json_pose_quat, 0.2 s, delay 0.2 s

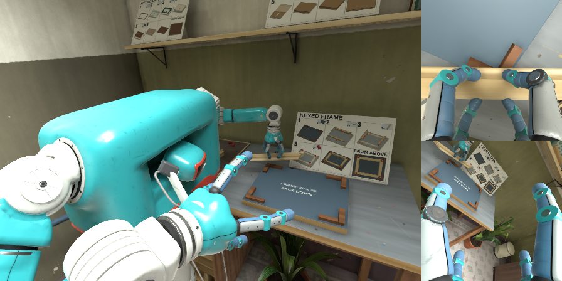R 329 -109 388, 19 95 -24, 98 -17 7, 126, tips 0 -73 123, 72 0 123, 0 72 123, -72 0 123. L 181 608 106, -1 1 -100, -31 -95 -1, 43, tips 0 27 122, 28 0 122, 0 -29 122, -30 0 123. Base. Camera 448 -380 620, -50 78 -39, 86 51 -8
{"right": {"position": [0.329, -0.109, 0.388], "rotation": [0.372, -0.589, -0.524, -0.490], "gripper": 0.126, "thumb": [0.000, -0.073, 0.123], "index": [0.072, 0.000, 0.123], "middle": [0.000, 0.072, 0.123], "ring": [-0.072, 0.000, 0.123]}, "left": {"position": [0.181, 0.608, 0.106], "rotation": [0.004, -0.988, 0.155, 0.004], "gripper": 0.043, "thumb": [0.000, 0.027, 0.122], "index": [0.028, 0.000, 0.122], "middle": [0.000, -0.029, 0.122], "ring": [-0.030, 0.000, 0.123]}, "base": [0.000, 0.000, 0.000]}

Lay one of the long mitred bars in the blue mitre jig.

{"right": {"position": [0.330, -0.109, 0.388]}, "left": {"position": [0.288, 0.633, 0.098], "rotation": [0.008, -0.943, 0.332, 0.004], "gripper": 0.029, "thumb": [0.000, 0.014, 0.117], "index": [0.009, 0.002, 0.114], "middle": [-0.002, -0.009, 0.115], "ring": [-0.008, 0.002, 0.114]}}
